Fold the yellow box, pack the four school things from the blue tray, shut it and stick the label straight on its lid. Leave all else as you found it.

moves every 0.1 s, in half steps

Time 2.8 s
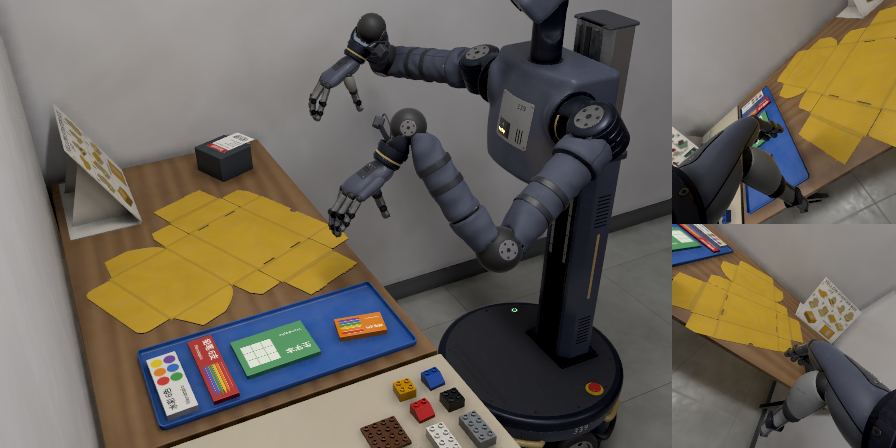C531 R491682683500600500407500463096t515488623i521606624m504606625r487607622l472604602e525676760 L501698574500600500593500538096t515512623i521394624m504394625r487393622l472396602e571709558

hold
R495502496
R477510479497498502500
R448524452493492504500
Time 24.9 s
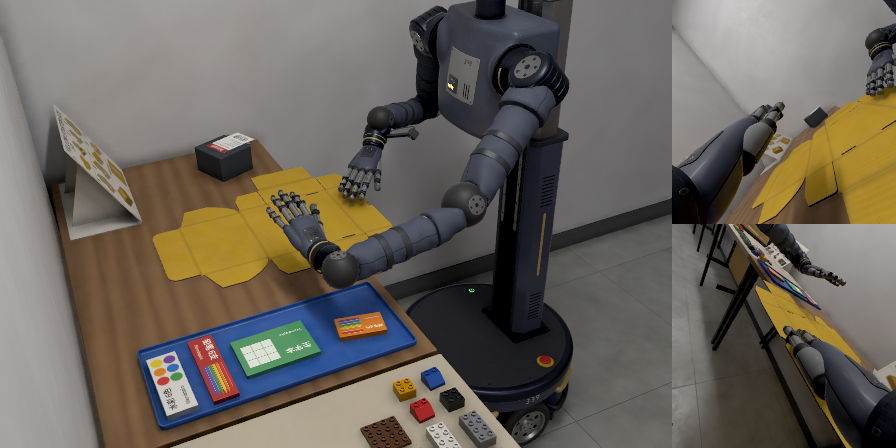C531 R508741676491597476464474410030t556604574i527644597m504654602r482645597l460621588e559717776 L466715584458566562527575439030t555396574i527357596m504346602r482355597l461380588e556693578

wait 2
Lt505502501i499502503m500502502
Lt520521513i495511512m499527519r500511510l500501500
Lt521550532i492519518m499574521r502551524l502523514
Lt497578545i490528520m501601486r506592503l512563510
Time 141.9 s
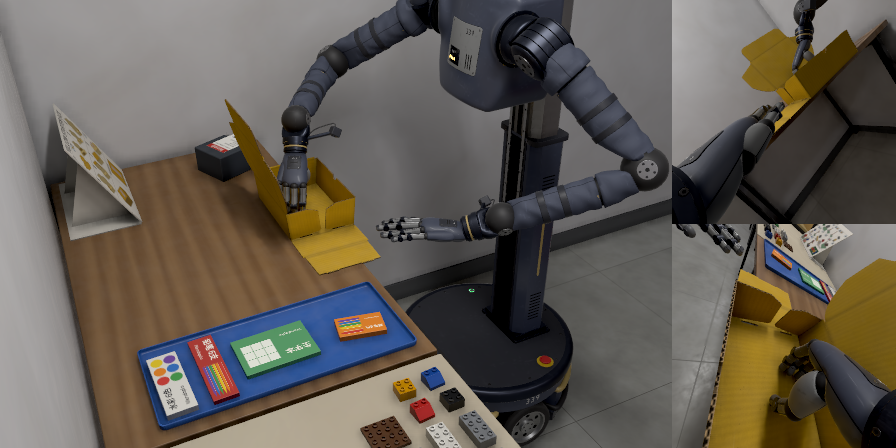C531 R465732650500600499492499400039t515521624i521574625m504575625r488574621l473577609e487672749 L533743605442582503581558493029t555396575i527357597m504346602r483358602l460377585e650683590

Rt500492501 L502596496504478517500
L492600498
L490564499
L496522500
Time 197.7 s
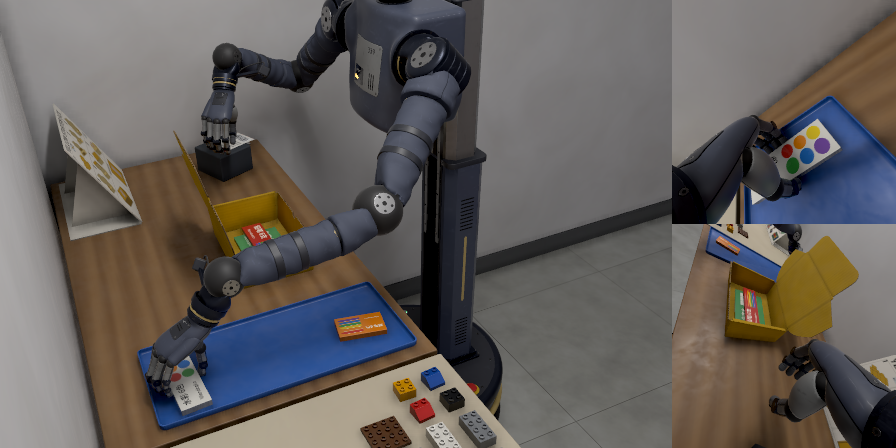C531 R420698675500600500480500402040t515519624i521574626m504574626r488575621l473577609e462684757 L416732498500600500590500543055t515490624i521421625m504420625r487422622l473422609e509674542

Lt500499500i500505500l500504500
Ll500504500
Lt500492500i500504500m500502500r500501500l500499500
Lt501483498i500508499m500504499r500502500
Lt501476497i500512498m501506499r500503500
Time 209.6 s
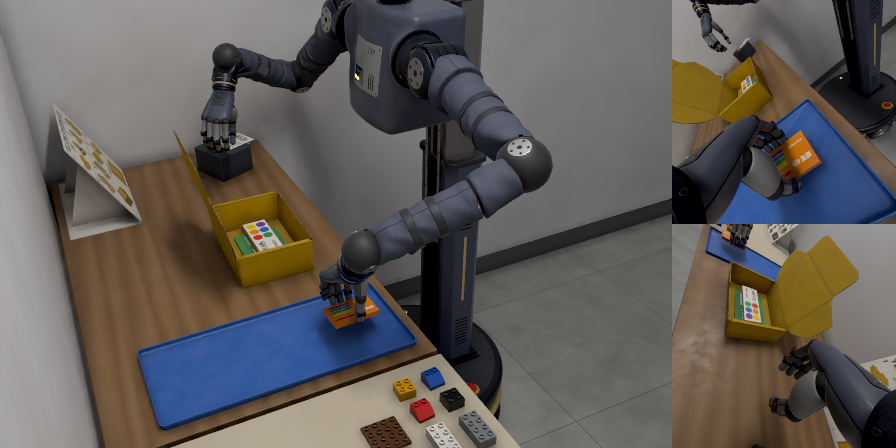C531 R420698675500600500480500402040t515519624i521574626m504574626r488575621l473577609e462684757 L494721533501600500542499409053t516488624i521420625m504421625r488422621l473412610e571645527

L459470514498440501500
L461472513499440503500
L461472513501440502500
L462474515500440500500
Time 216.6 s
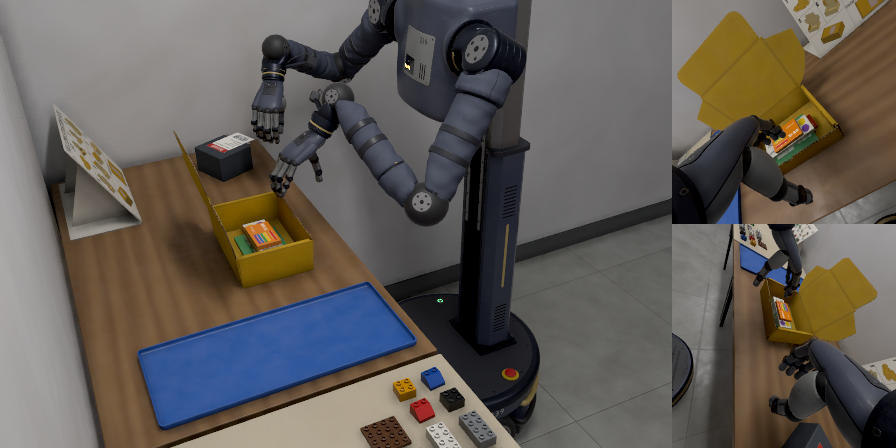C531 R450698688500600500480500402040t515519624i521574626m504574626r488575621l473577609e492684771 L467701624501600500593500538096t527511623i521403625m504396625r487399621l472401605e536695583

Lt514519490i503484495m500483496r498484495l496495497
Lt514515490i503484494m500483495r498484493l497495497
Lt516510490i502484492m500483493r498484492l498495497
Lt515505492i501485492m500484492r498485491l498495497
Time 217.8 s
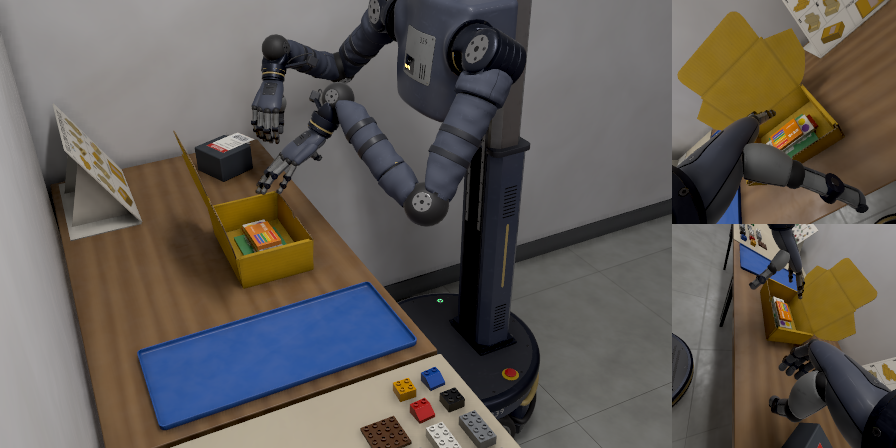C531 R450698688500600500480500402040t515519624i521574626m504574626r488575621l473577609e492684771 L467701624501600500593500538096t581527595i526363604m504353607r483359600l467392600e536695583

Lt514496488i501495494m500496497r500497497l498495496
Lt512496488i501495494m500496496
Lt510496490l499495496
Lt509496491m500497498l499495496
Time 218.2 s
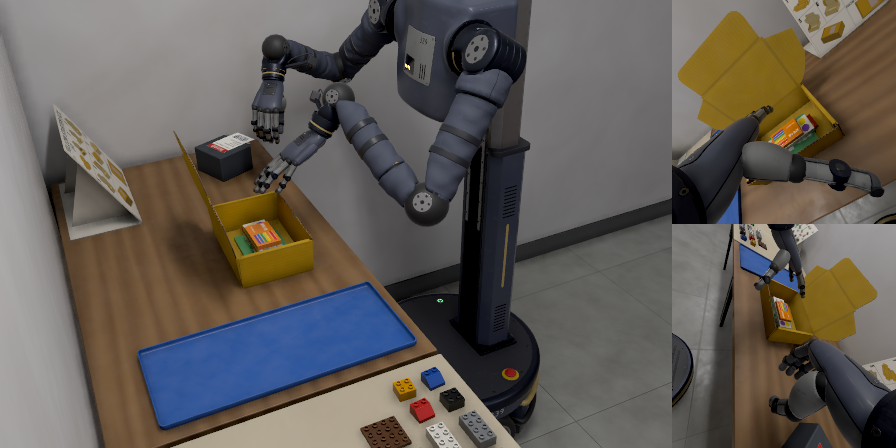C531 R450698688500600500480500402040t515519624i521574626m504574626r488575621l473577609e492684771 L467701624501600500593500538096t596523580i527357597m504349603r483356597l465388597e537695582

Lt507497492l499496496
R487498491491510494500 L495488492500504504500t508496491l498496496
R465494479476526482500 L482470479498508511500t509495487l498496496
R452494469467536474500 L473456470496512517500t508495488
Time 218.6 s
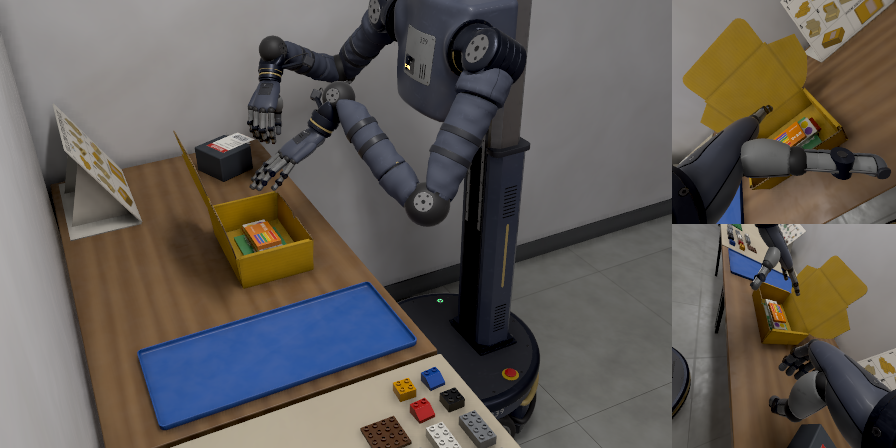C531 R447697686506599492471494404040t515519624i521574626m504574626r488575621l473577609e493686768 L465698622497600499594503535096t607515571i527356597m504347602r483356597l464384593e536693580

R449494464464538470500 L472454468496514519500t507497485l499496496
R449494464463540469500 L474456467496514519500t507495484l499496495
R447492465463542472500 L474456467497514518500t507494484l499496495
R450492466463540472500 L474456467497514518500t505494486l499496495
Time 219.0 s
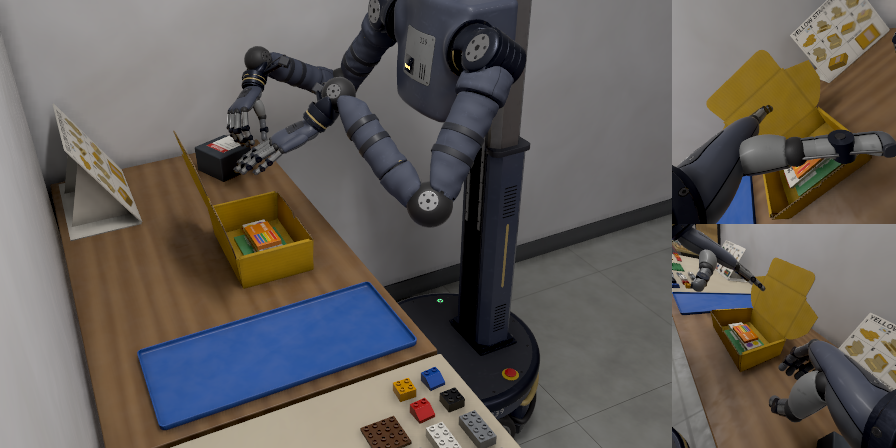C531 R436695677522590462441480421040t515519624i521574626m504574626r488575621l473577609e494693759 L458688614483598497595517524096t617509552i527356597m504347602r483356597l463380589e537689573

R451494465463540472500 L475456468496512519500t504494485
R451494465463540472500 L475458468496512519500t503496485l498496495
R452494466464540470500e519536440 L471456466497514518500t502496489
R452492466464542470500 L470456464497514518500t502497493
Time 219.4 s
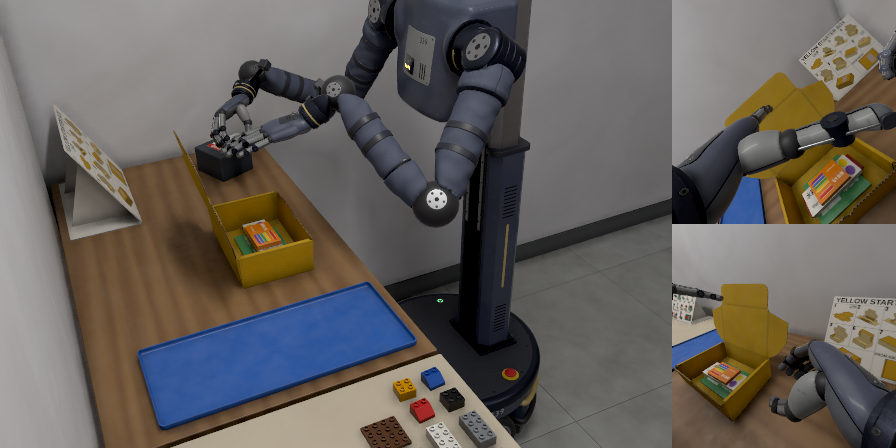C531 R426693668524569432417479449040t515519624i521574626m504574626r488575621l473577609e497700748 L452679607469595497594531514096t621501535i527356597m504347602r483356597l461375584e540685567

R454494465463542472500 L468458466497514521500
R454496465463540472500 L463464469497512518500t500500498
R455496463464540470500 L455474470499508513500
R452496462464540470500e516518435 L448488471500504507500
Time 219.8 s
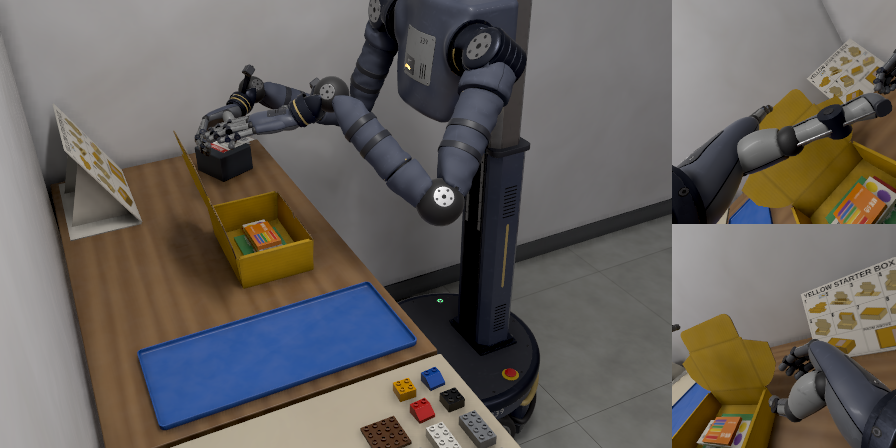C531 R415691659513543411402491481040t515519624i521574626m504574626r488575621l473577609e501706733 L443671600458591498590543505096t622497533i527356597m504347602r483356597l461375583e540682562

R453496464464542470500e511510457 L444498472
R455496463464542470500e506504468 L443504475
R456496461463540472500e503504460 L444506479
R466496469472532478500e503504460 L464512488
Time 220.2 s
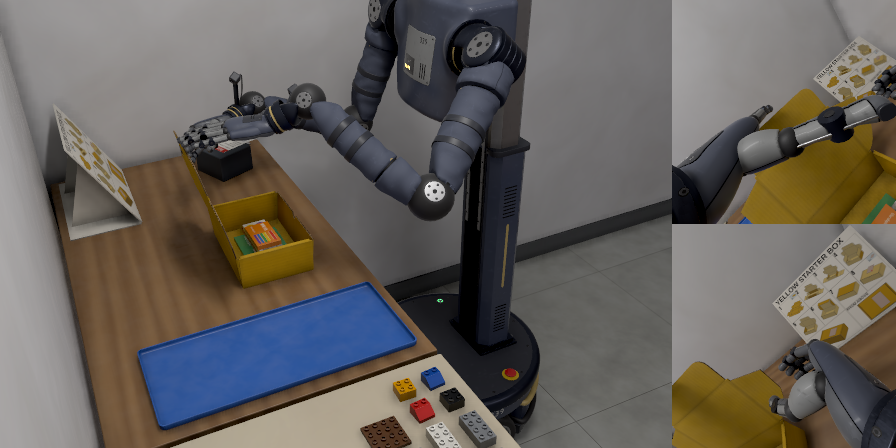C531 R404689651491516402401512511040t515519624i521574626m504574626r488575621l473577609e502708724 L431671595457590498590543505096t622499532i527356597m504347602r483356597l461375583e535679563

R485498484486516490500 L498522497
L529522508l500500501
L545510519e530512491
L552506522m500500499l500501501
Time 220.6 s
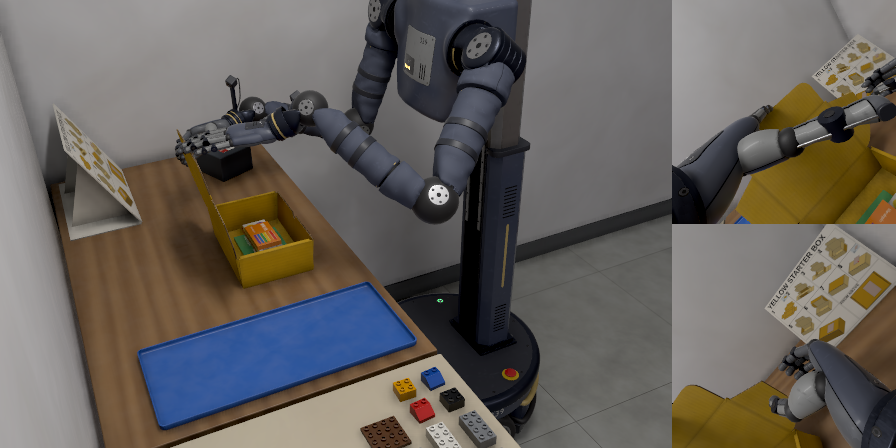C531 R402688649485511402403518517040t515519624i521574626m504574626r488575621l473577609e503708721 L435674596456590498590544505096t622499532i527356597m504346601r483355597l461375583e539681563

L555514522m501498497r500501502l501501501
L551526520m501498497r500504506
R500500500 L545538519m502502502r499505506
L537550517m502506507r500508510
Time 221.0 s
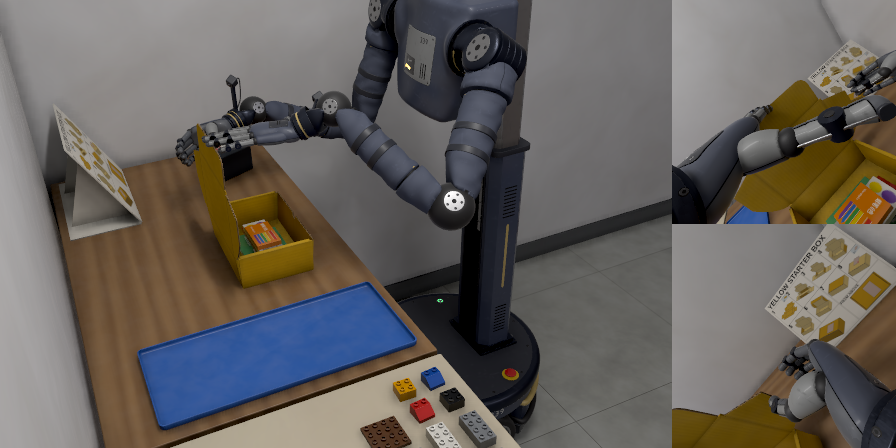C531 R402688649485511402403517517040t515519624i521574626m504574626r488575621l473577609e503708721 L446677601452588497588548504096t622499532i527356597m504340593r482349589l462377584e549687562

L530566514m502512514r500511514
L517582508m503512515r499511514
L504598502m503512515r499511515
L488594496m503513514r499510513
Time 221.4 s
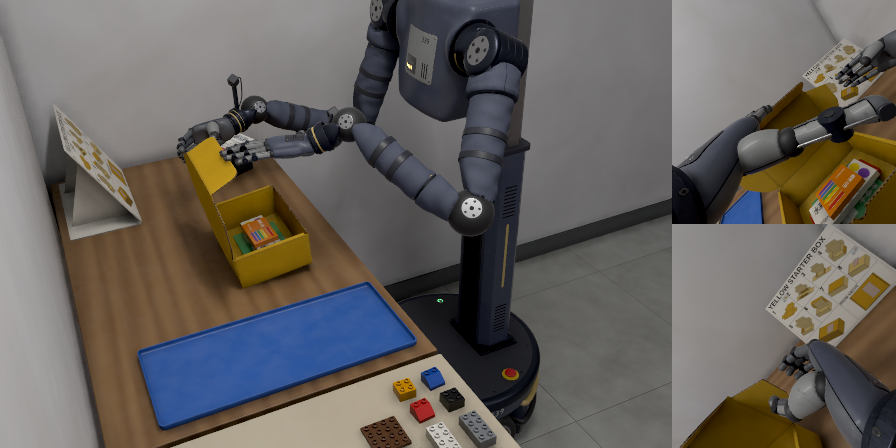C531 R403688649485511402403517517040t515519624i521574626m504574626r488575621l473577609e503708721 L451688602452588497588548504096t622499532i527356597m505348603r482356599l462376584e556691564

L477566493m502512511r498500500
L483546496m499508508r499495494
L492524498m497503504r500495494
Lm496497498r501495494
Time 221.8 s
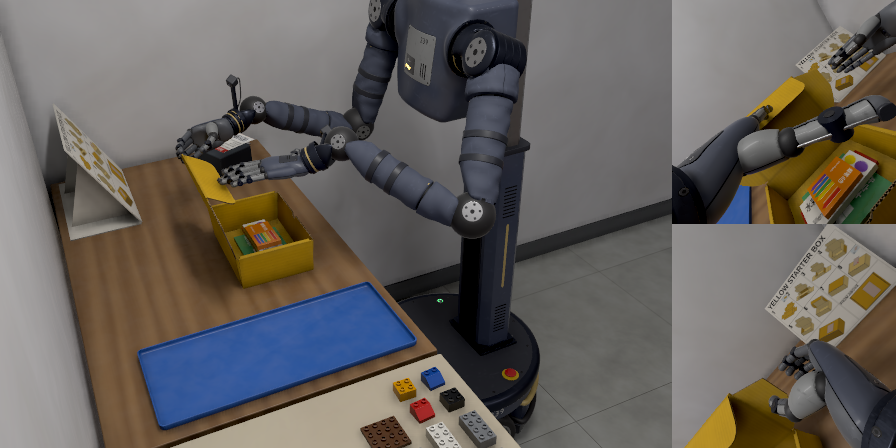C531 R402688649485511402403517517040t515519624i521574626m504574626r488575621l473577609e503708721 L448697602455589498589545505096t622499532i527356597m505353609r481354596l462376584e557693566

Lm495492491r501499498
Lm495489486r501500500
Lm497492490
Lm500496493r500497496
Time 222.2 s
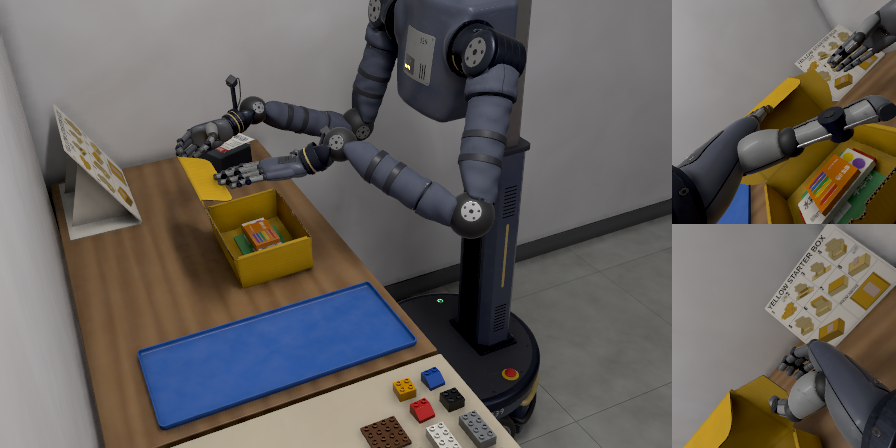C531 R402688649485511402403518517040t515519624i521574626m504574626r488575621l473577609e503708721 L447698601456590498589544504096t622499532i527356597m500341595r482353595l462376584e557692566

R503498501 L500502500m503502502r500496493
Lm503502503r499496493
Lm504500501r499496493
Lm505498497r499498497
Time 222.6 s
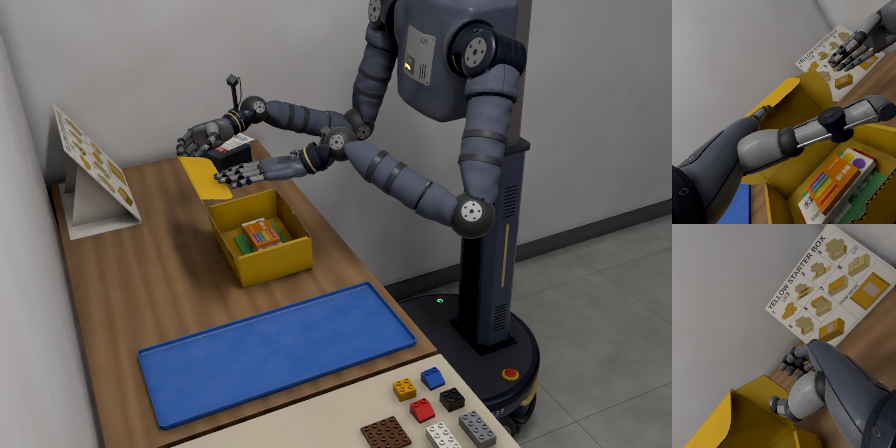C531 R402688649485511402403518517040t515519624i521574626m504574626r488575621l473577609e503708721 L447698601455590498589545505096t622499532i527356597m503342597r482350592l462376584e557693566

Lm507498496r500500501
Lm506501501r500502503
Lm502506508r500504505
L515502505i499501501m497512515r501507509
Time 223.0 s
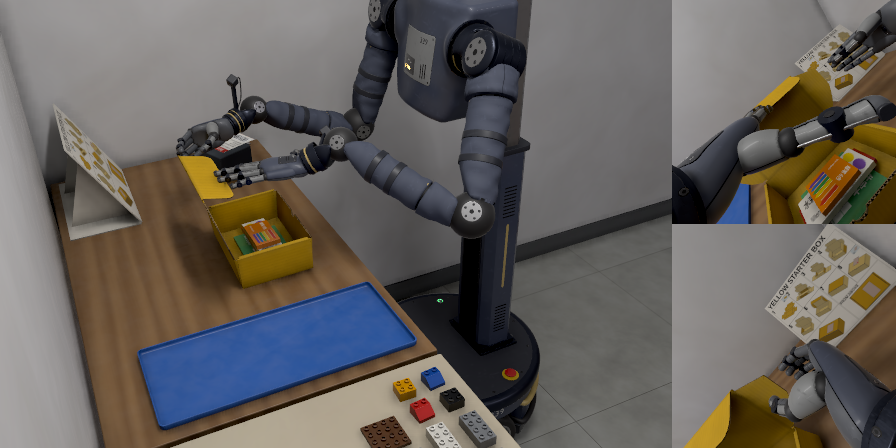C531 R402688649485511402403518517040t515519624i521574626m504574626r488575621l473577609e503708721 L447698601456590498589545505096t622499532i527356597m509341594r482350590l462376584e557693566

L544504517i499501500m492512515r501509511
L564506526m489513514r501512513
L572508527i500499500m487512511r501511510e548506498
L556506521m490504503r500501501
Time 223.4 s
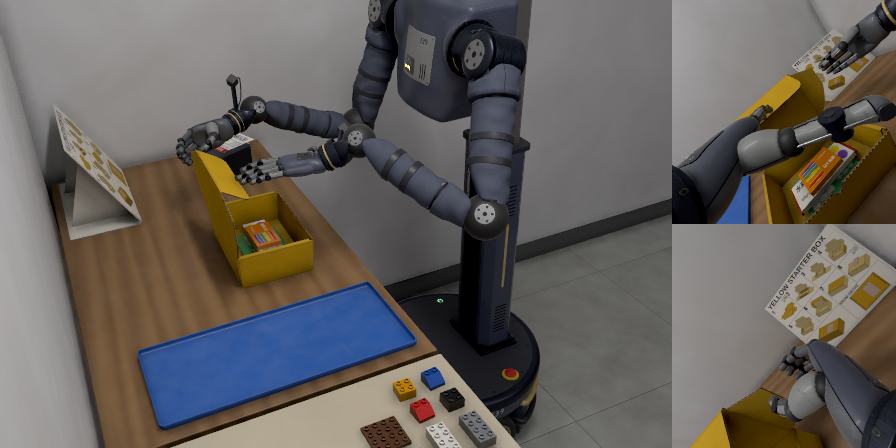C531 R402688649485511402403518517040t515519624i521574626m504574626r488575621l473577609e503708721 L459698607455589498589545504096t622499532i526357597m499353609r483363605l462376584e566694566

L528502511m498497496r499494494
Lm506492492r499492492
Lm508494494r500495495
Li500500499m507496496
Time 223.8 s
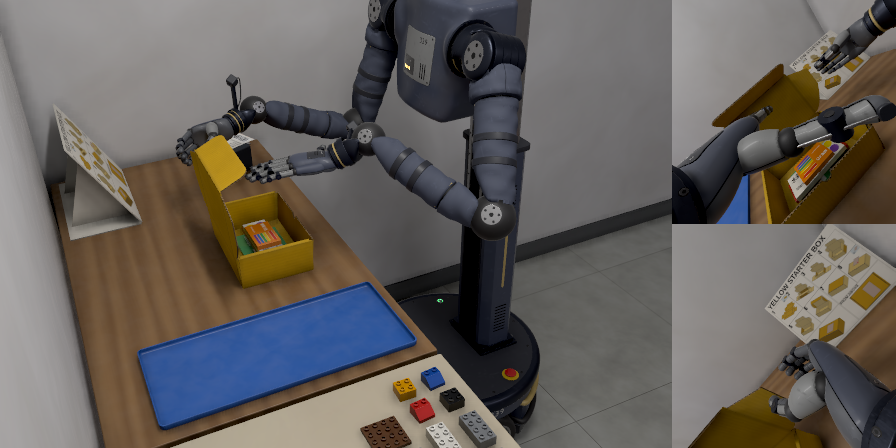C531 R402688649485511402403518517040t515519624i521574626m504574626r488575621l473577609e503708721 L463699608456590498590544505096t622499532i526356597m501349604r482356599l462376584e568694566

L500500500r500499499
hold
Rt500492501i500508500m500508500r500508500l500507500 L500504493499514498500t490510533i495530523m500547523r505539524l509505506
Rt500492501 L499512477498536494500t469515562i495527521m500559523r505542524l510508509
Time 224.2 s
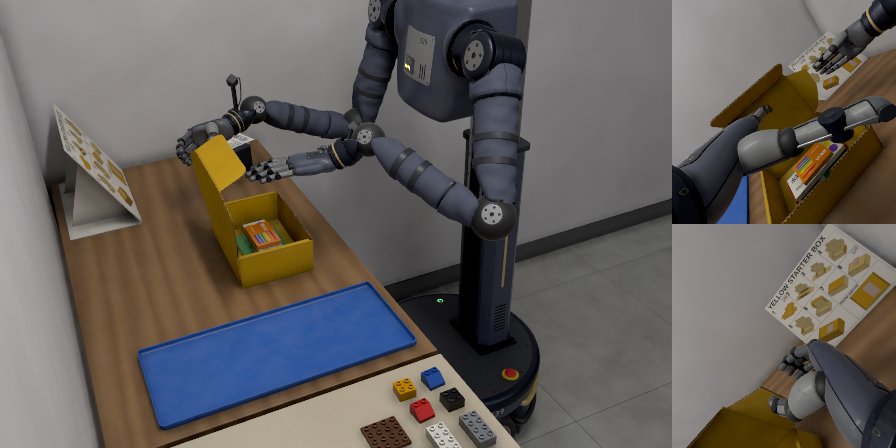C531 R402688649485511402403518517043t515518624i521576626m504576626r488576622l473578609e503708721 L463699608457590500590543501096t621501537i525361601m504354609r483361604l464377585e569693564

Rt500493500l500506500 L500516462496550490500t440511577i496526519m500551516
L502516458498554489500t415497562i499518510m500520502r502518504l503508507
L501514461499552491500t420488535i499513507m500509500r501512500l503509508e496394424
L499512465500546493500i499514505m500512500r500512500l502509507e488404441
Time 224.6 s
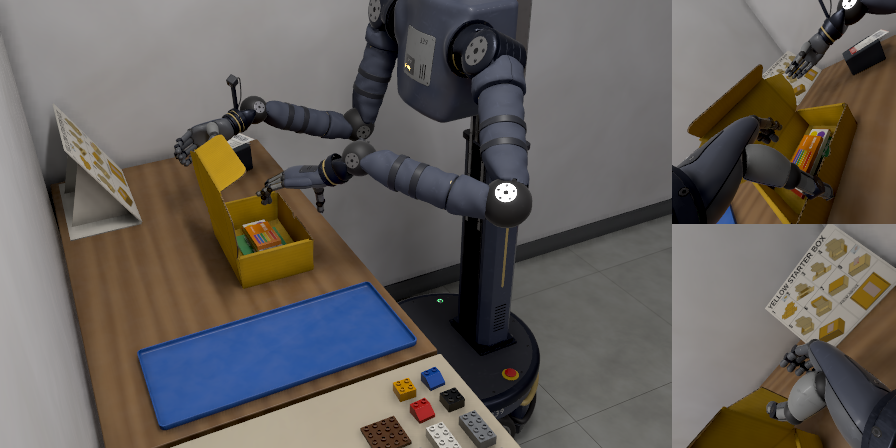C531 R402688649485511402403518517056t515511624i521582626m504582626r488582621l473584609e503708721 L463703600466593512587536465095t537509622i521392623m504405625r488402622l470388596e570673547

L496510467501538494500i500512502m500512500r500511500l502509507e483428463
L498504478501524497500t494500500i500509501m500512500r500512500l501509506e488460481
L499500491i500513500m500512500r500512500l501509505
Lt500513497i500512500m500512500r500512500l501507504
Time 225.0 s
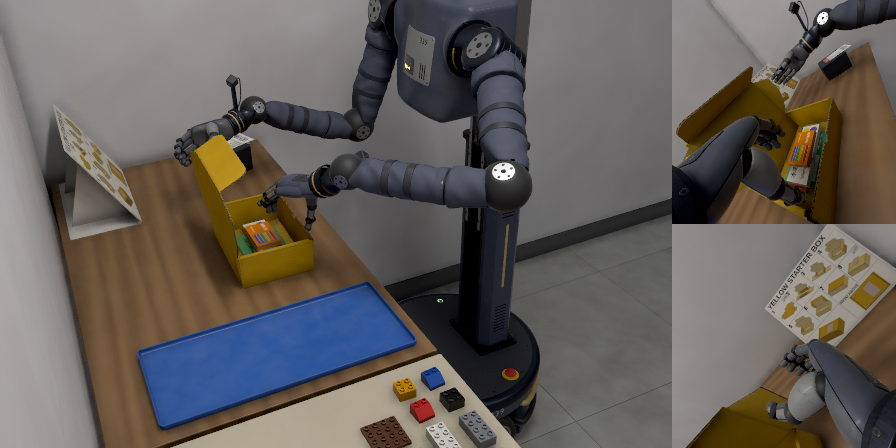C531 R402688649485511402403518517056t515511624i521582626m504582626r488582621l473584609e503708721 L463705596471594518579534450075t515503624i521406625m504420625r488417622l472399604e568663541

Li500512500m500512500r500512500l501508504
L500500500i500512500m500505500r500512500l500507503
Li500512500m500505500r500505500l500508503
Li500512500m500503500r500505500l500510502
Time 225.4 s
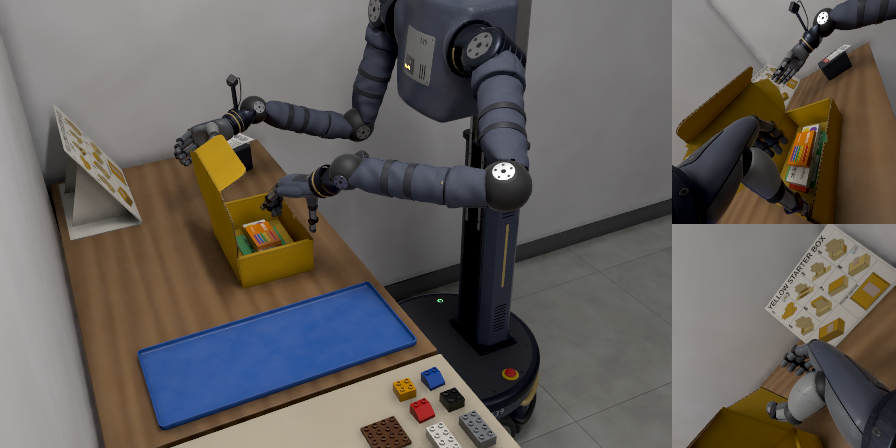C531 R402688649485511402403518517056t515511624i521582626m504582626r488582621l473584609e503708721 L463705596471594518579534450073t515515622i521422625m504431625r488430622l472409608e568663541

Li500512500r500503500l500514501
Lt500491503i500502499m500502499l500519500
Lt500498501i500498500m500501500r500501500l500510500
Lt500492502i500502500l500501500
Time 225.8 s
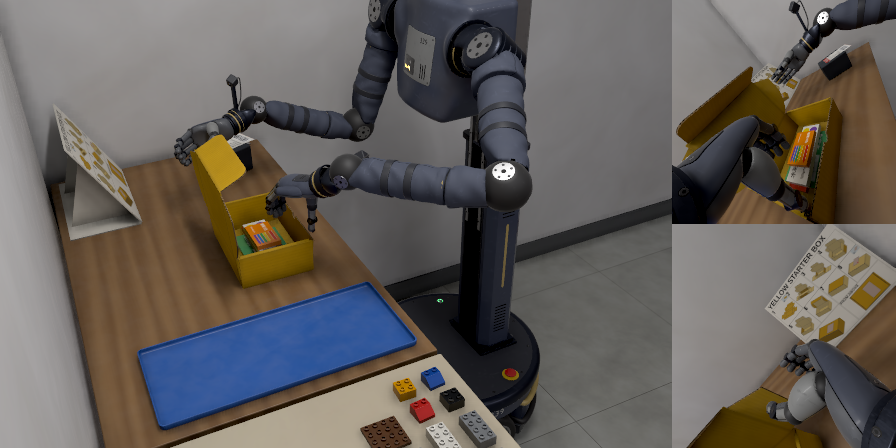C531 R402688649485511402403518517056t515511624i521582626m504582626r488582621l473584609e503708721 L463705596471594518580534450063t515510623i521429625m504434625r488433622l472428610e568663541

Lt500492501i500503501l500503500
Li500505500
Lt500488500l500503499
Lt500488500l500502500
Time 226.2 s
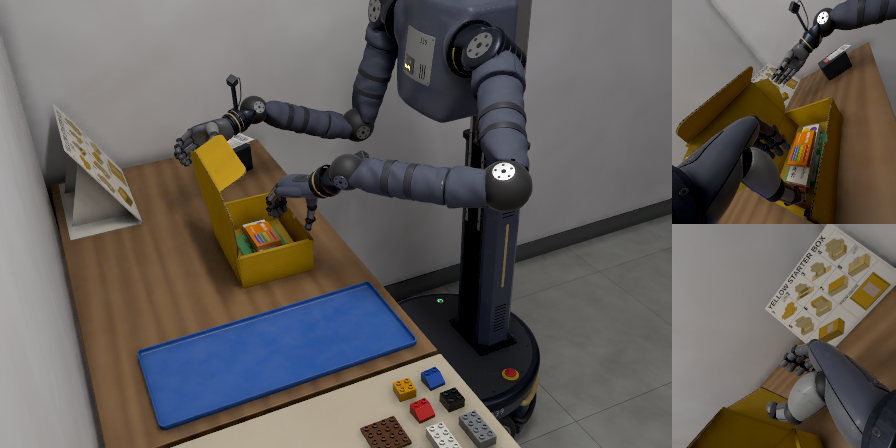C531 R402688649485511402403518517056t515511624i521582626m504582626r488582621l473584609e503708721 L463705596471594518580534450052t515501624i521433625m504434625r488433622l472430609e568663541

Lt500488500
Lt500487500
Lt500485500
Lt500485500
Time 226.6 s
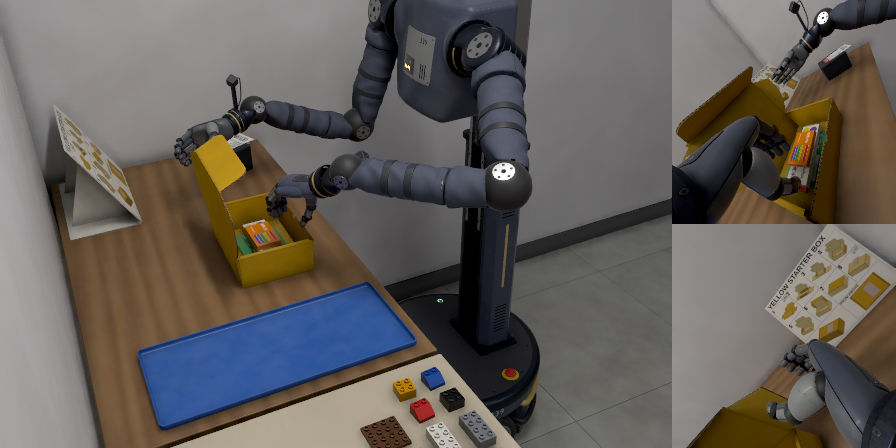C531 R402688649485511402403518517056t515511624i521582626m504582626r488582621l473584609e503708721 L463705596471594518580534450036t515485624i521433625m504434625r488433622l472431610e568663541

Lt500492499i500503499m500501499
Lt501480495i500511497m500505498
Lt500496500i500500501m500499500
Re491496523 Lt501490499i500502500m500501500
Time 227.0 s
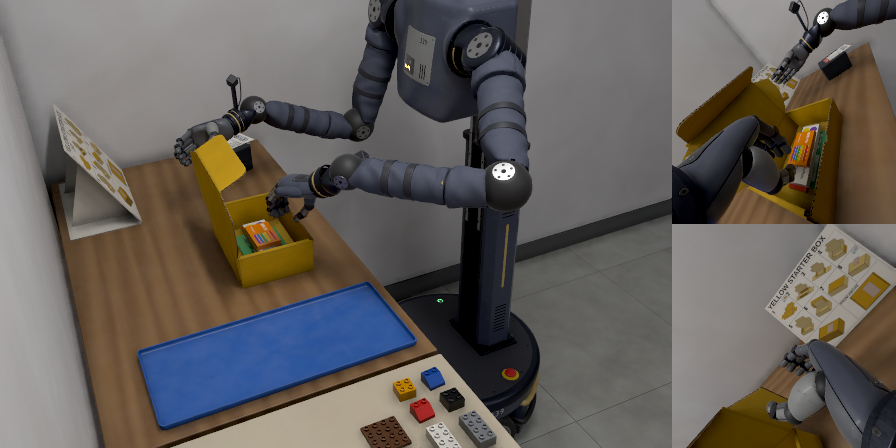C531 R402688649485511402403518517056t515511624i521582626m504582626r488582621l473584609e503708721 L463705596471594518580534450014t516467622i521440624m504437624r488433622l472431610e568663541

Re477486557 Lt501484495i500506498m500503499
Re468478575 Lt500504501i500497500m500498501
Re463472576 Lt499508502
Re462470570
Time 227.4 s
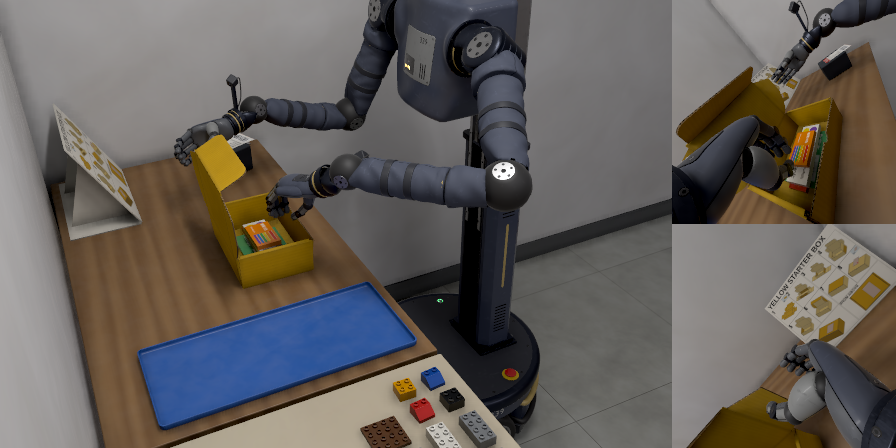C531 R402688649485511402403518517056t515511624i521582626m504582626r488582621l473584609e497704735 L463705596471594518579534450016t516467623i521437625m504435625r488433622l472431610e568663542

Re464466563
Re465464556
R500498500e465462549
Re466462543
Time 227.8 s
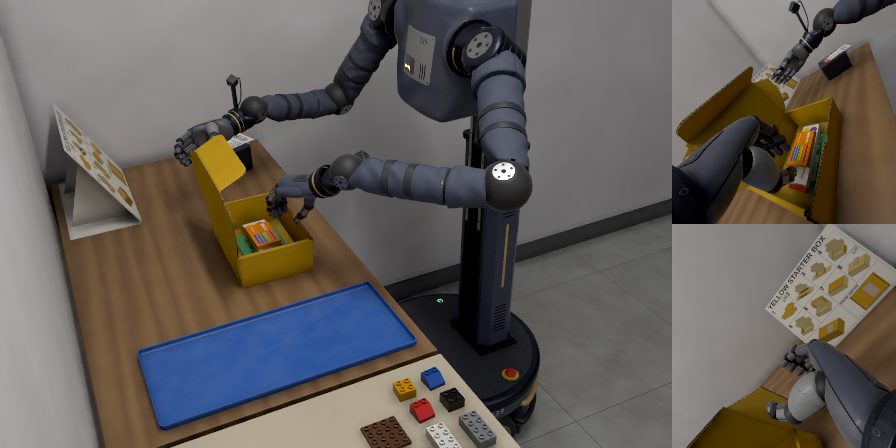C531 R402688649485511402403518517056t515511624i521582626m504582626r488582621l473584609e489697747 L463705596471594518579534450023t515472624i521434625m504433626r488433622l472431610e568663541

Re467462538
Re471464533
hold
Re491488508
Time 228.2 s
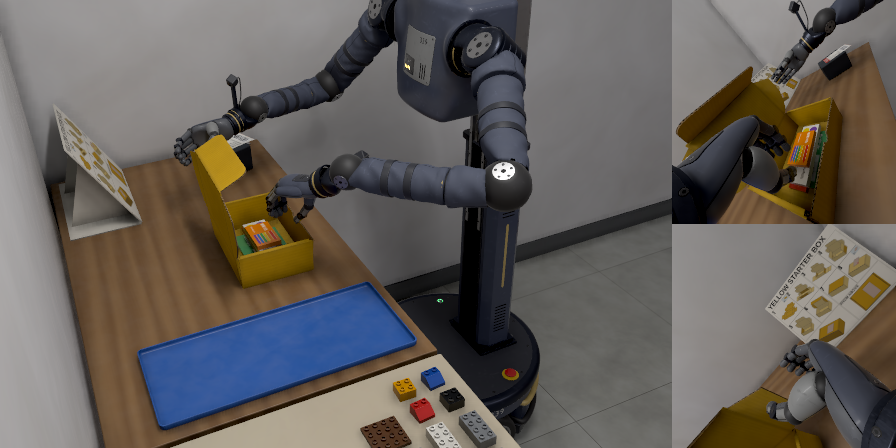C531 R402688649485511402403517517056t515511624i521582626m504582626r488582621l473584609e483690753 L463705596471594518580534450023t515472624i521434625m504433626r488433622l472431610e568663541

hold
hold
R503502493 L495504503
R517504460502508499500 L470528517500502500500
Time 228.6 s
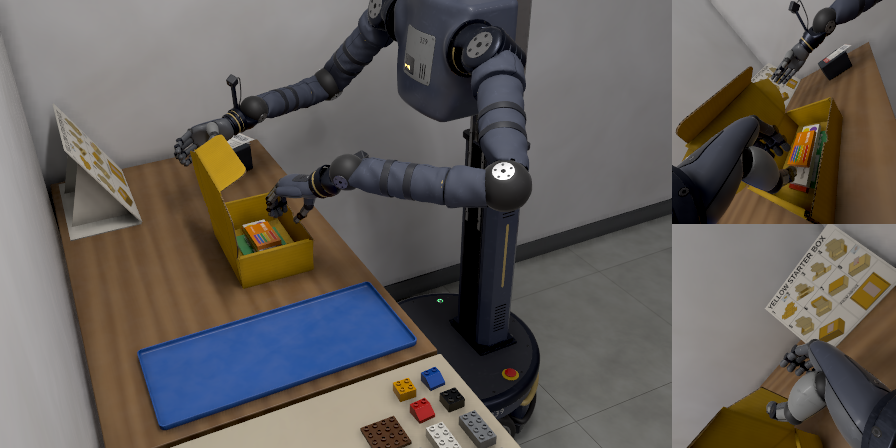C531 R402688648485511402403518517056t515511624i521582626m504582626r488582621l473584609e483690753 L463705596471594518580534450023t515472624i521434625m504433626r488433622l472431610e567663542

R529508427503514501500 L445554528
R517510418 L439566527500502500500
R498510430500504500500 L451562520500502500500
R492506450e492508450 L471548511
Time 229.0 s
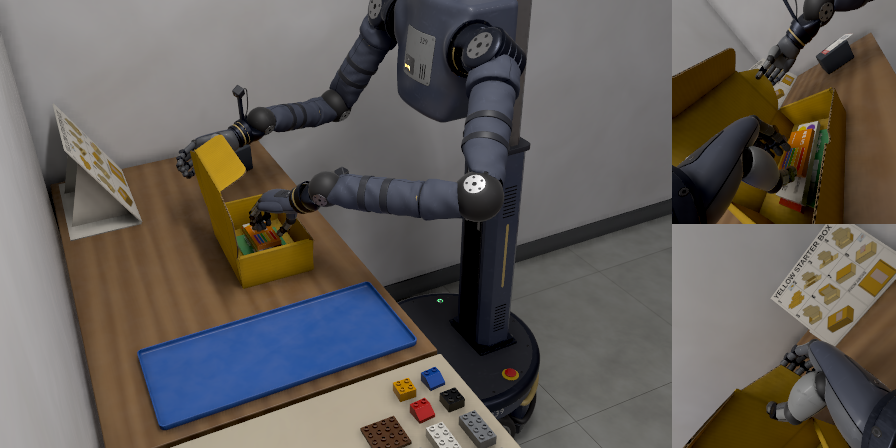C531 R405690633479512403404517523056t515511624i521582626m504582626r488583621l473584609e488700735 L451717601472594519579534448023t515472624i521434625m504433626r488433622l472431610e555672548

R495504470 L492534505
R499500487 L501530502
R500502493500502500500 L501534502t499505502
R499504498503514501500 L499534503t500508502
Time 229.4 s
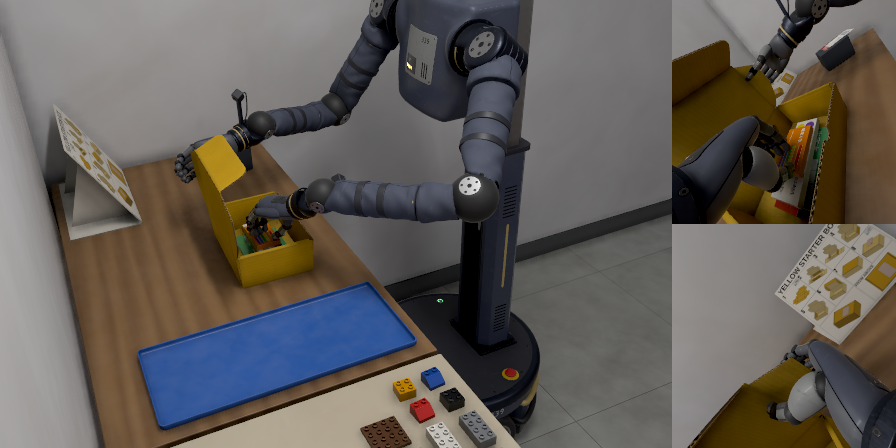C531 R406690629478512403404517524056t515511624i521582626m504582626r488583621l473584609e487700730 L450720602471594519578535449016t515465622i521434625m504433626r488433622l472431610e554673550

R502504503506528501500 Lt499511503
R507502503508536502500e554532437 Lt499514504
R507500503508538502500e543520444 Lt499517505
R507500503507538503500e533512448 Lt499519505
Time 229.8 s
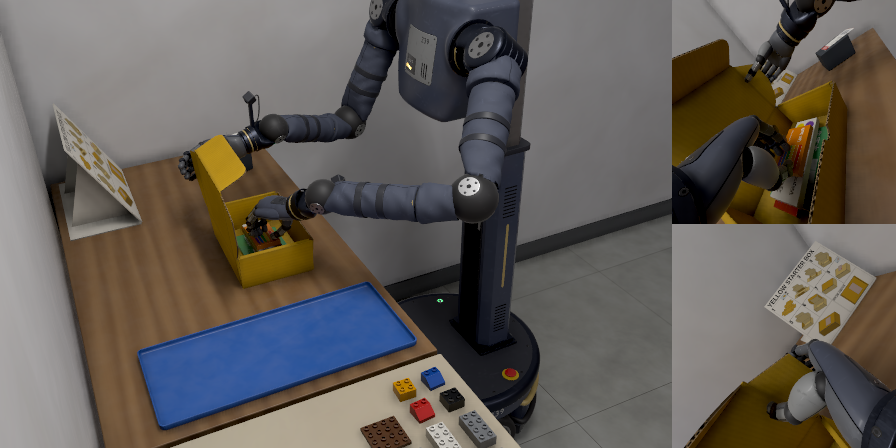C531 R407690630456516412412513546056t515511624i521582626m504582626r488583621l473584609e498706719 L450720602470594519578535449013t516463621i521434625m504433626r488433622l472431610e554674550

R508500502507538503500e525508453 Lt499522505
R509500499507536503500e514504455 Lt499523504
R509498499507536503500l499500500e506498458 Lt499524504
R513498499506532501500e511498457 Lt499526504
